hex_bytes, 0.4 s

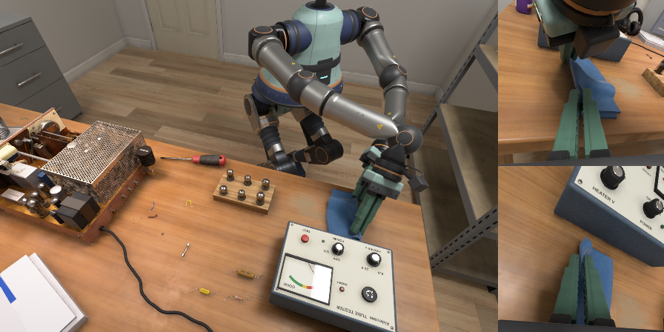R 267 549 303, -36 76 -54, -92 -39 6, 6. L 297 549 402, -57 31 -76, -81 -40 44, 5. Camera 574, 1 74 68, 100 -1 0

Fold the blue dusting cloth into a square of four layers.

8107F77F180080080092B80E8017FB7F88087FEC12
